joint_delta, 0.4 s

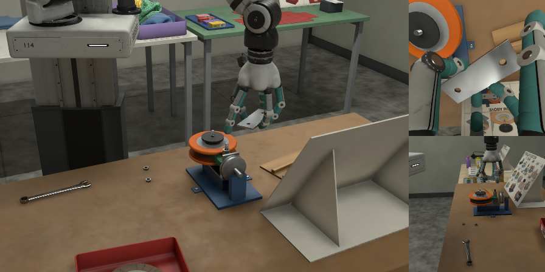R joints -61 47 84 0 49 6, 361 544 171, 0 1 -100, 58 82 1, 41, tips 0 -33 147, 95 -31 143, 16 21 146, -16 21 146, -89 -29 146. Torso joints 861. Camera 1439 381 664, -89 3 -45, 3 100 1

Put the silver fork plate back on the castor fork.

R514475545499483315485t500517493i505499497m499487495r501488496l500500500
